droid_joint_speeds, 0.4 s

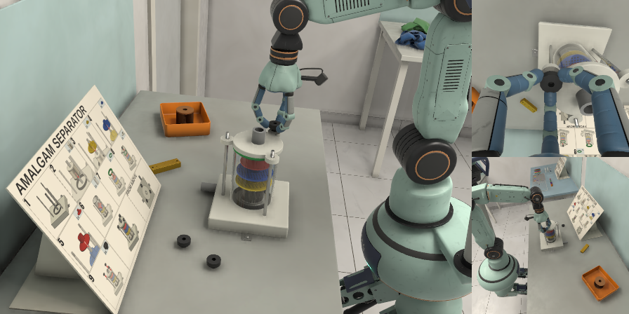R joints 1 -13 109 0 73 -57, 331 -3 210, 0 0 -100, 55 83 0, 23, tips 0 -19 146, 17 9 146, -17 10 146. Torso joints 155. Base. Camera 488 968 685, -6 -86 -51, -100 3 7

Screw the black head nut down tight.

[0.00, 0.00, 0.01, 0.00, 0.00, 2.08, 0.94, 0.000, 0.000, 0.000, 0.000, 0.000, 0.000, 0.000, 0.000, 0.000, 0.000, 0.000, 0.000, 0.000]
